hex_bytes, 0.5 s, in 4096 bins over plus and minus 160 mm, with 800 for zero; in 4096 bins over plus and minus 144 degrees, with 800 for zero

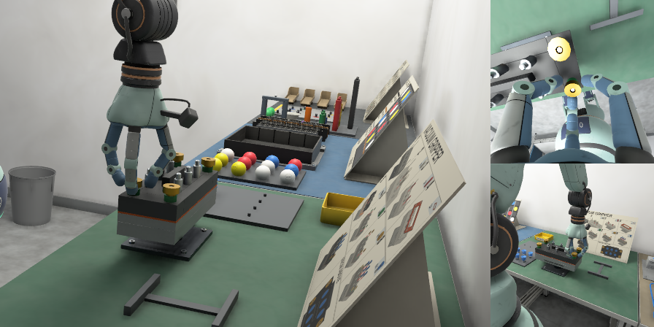R -146 269 901, -1 100 0, -85 0 -53, 34, tips 0 -25 146, 22 12 147, -22 13 147. Base. Camera 401, 3 24 97, 99 -10 0

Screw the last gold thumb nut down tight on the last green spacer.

7FD7FD7FE8007FC4FCD6E80083C7FE7BD7D580083D7DB801800800800
